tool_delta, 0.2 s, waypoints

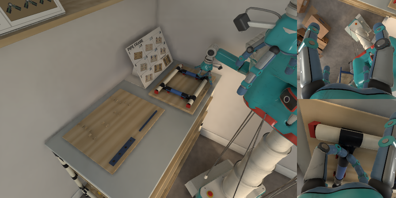R 392 767 1017, -6 100 4, -92 -4 -40, 4, tips 0 -8 110, 94 0 111, 0 10 111, -96 0 108. L 248 225 290, 0 100 0, -45 0 89, 126, tips 0 73 123, 73 0 123, 0 -73 123, -73 0 123. Base. Camera 1616, 0 70 72, 100 0 0

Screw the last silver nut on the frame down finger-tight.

R501501498500501535502t500497504i502500498m500499499r501500500 L500501500500500500500 B500500500
